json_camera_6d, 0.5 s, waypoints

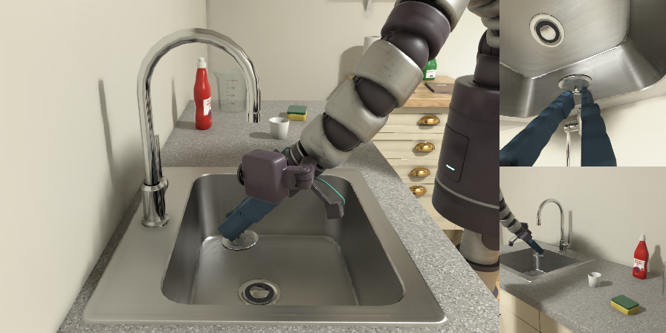R -36 114 751, -64 63 44, -25 37 -90, 18. Camera 588, 0 -92 -39
{"arm": {"position": [-0.036, 0.114, 0.751], "rotation": [0.723, 0.687, 0.079, -0.250, 0.366, -0.896], "gripper": 0.018}}

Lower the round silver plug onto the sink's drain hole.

{"arm": {"position": [0.008, 0.180, 0.835], "rotation": [0.745, 0.667, -0.015, -0.344, 0.365, -0.865], "gripper": 0.009}}
